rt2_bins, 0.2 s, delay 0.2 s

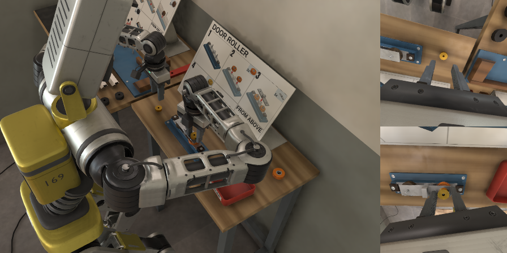R 375 -16 64, 0 1 -100, 22 -98 -1, 33. L 366 202 87, 0 0 -100, 3 100 0, 38. Base. Camera -83 -646 970, 38 55 -74, 83 -56 1

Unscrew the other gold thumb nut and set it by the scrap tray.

0 128 128 128 128 128 104 178 128 128 128 128 128 128 166 128 128 128
